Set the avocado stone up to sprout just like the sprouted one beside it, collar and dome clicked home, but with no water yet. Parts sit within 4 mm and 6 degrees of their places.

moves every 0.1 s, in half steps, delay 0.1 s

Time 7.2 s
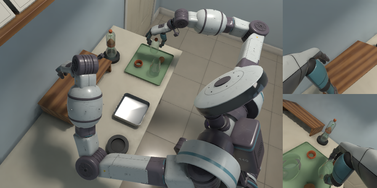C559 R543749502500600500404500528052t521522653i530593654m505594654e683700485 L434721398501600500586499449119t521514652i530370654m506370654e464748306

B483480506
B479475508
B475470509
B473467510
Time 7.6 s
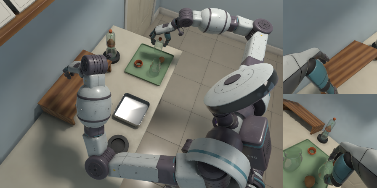C559 R553749505500600500403500526052t521522653i530593654m505594654e691700490 L447721399500600500587500451119t521514652i530370654m506370654e477748307

B471465511
B470463511
B469462511
B469463511
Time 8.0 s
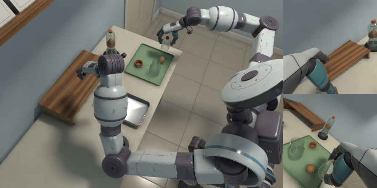C559 R565749509500600500403500523052t521522653i530593654m505594654e705700499 L462720400500600500588500453119t521514652i530370654m506370654e496748309

B470465511
B472467510
B475470509
B479474508
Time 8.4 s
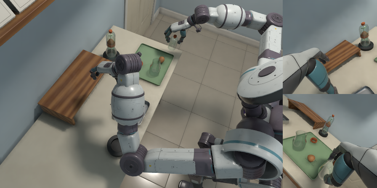C559 R577749513500600500402500520052t521522653i530593654m505594654e717700508 L477720401500600500590500456119t521514652i530370654m506370654e514748311

B483479506
B487484505
B491490503
hold
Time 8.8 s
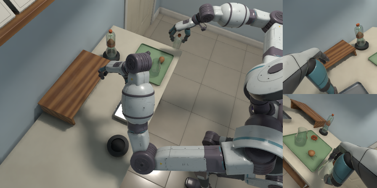C559 R583749515500600500402500518052t521522653i530593654m505594654e723700512 L485720402500600500590500457119t521514652i530370654m506370654e523748313

hold
hold
hold
hold
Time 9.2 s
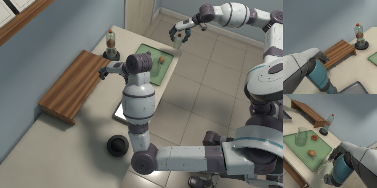C559 R582749515500600500402500518052t521522653i530593654m505594654e723700512 L484721402500600500590500457119t521514652i530370654m506370654e523748313

hold
R500496500 L500496500
R500486500e501484499 L499488499e501488501
R500472500t500530493m502489497e501464499 L500474500e504476501
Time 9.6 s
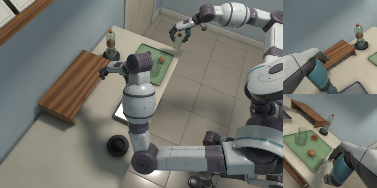C559 R583748515500600500402500519052t521522653i530593654m505594654e723699512 L485719402500600500590500457119t521514652i530370654m506370654e523747313

R500460500e503442497 L503458500e506464502
R501452499e503432497 L504450498e506458505
R501442499501500501500e503428497 L501442499e505454510
R500448500e501432496 L500448500e506456508
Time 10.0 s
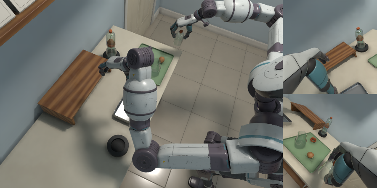C559 R583738515499600500402499519052t520522653i530593654m506594654e723685511 L485709402500600500590500457119t521514652i530370654m506370654e524738314

R499454501e501434496 L500456500e507460504
R500456500t503529494m500488498e500434497 L499458499e506460502
R499456499e501438496 L497458500500500503500e506462502
R499460499e500444497 L500460500e506464502
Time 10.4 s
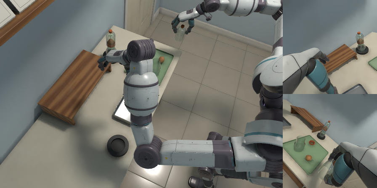C559 R582728515499600501402499518052t520522653i530593654m506594655e723671511 L485699402500600500590500457119t521514652i530370654m506370654e525730315

R500460500e500444497 L501460501500500500500e506464505
R501458501e501444496 L501460501e506462505
R500462500e501446496 L500462500e507464504
R500464500e500446497 L499462499e509464502
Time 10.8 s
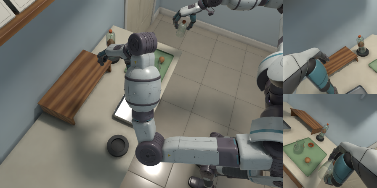C559 R583719515499600501402499518052t520521653i530593654m506594655e723660510 L485690402500600500590500457119t521514652i530370654m506370654e527722316

R500458500t504530493e500440497 L500458500e509460502
R500454500e500434494 L500454500e510458504
R500454500e500432494 L500456500e512458505
R500458500e497432495 L500458500e513460503
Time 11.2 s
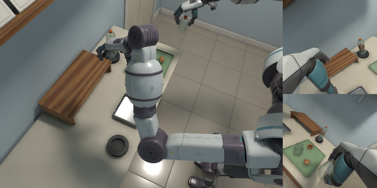C559 R582710515499600501402499518052t521521653i530593654m506594655e723646509 L485680402500600500590500457119t521514652i530370654m506370654e529713317

R500466500e497434495 L500470500e516466500
R500482500e496446496 L499484501e517478502
R500496500499500499500 L499498501e512496505
L499506501499500499500e506504505
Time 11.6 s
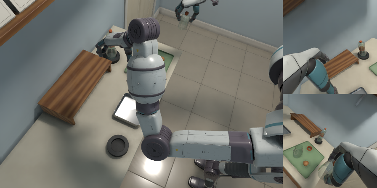C559 R583706515500600500402500518052t521521653i530593654m506594655e722635508 L485677402500600500590500457119t521514652i530370654m506370654e532708318

hold
hold
hold
L509502505501502501500t500499500i500501500m500501500e495496488
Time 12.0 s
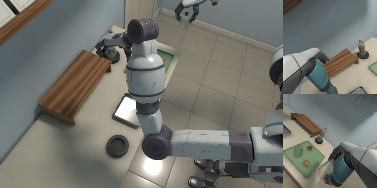C559 R583707515500600500402500518052t521521653i530593654m506594655e722635508 L485678402500600500590499457119t521514652i530370654m506370654e532709318

L518510516500506500500t500496501i500504501m500505500e491490476
L527520529500512500500t500493501i500507501m500508500e488484468
L535526539500516500500t500491501i500509501m500510500e488480465
L545536548501518499500t500489500i500510500m500511500e486476461
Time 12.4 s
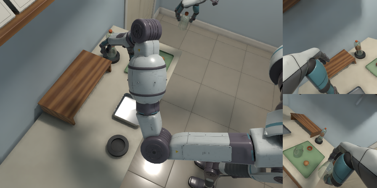C559 R582707515500600500402500518052t521521653i530593654m506594655e722636508 L490682407500600499587500451108t522507653i530378655m506378654e530706312

L554540556501520499500t500489500i500510500m500511500e493484475
L559546560501522499500t500489500i500510500m500511500e503506500
L561548564503524500500t500490501i500506501m500504500
L559550563501524499500t500498500i500499500
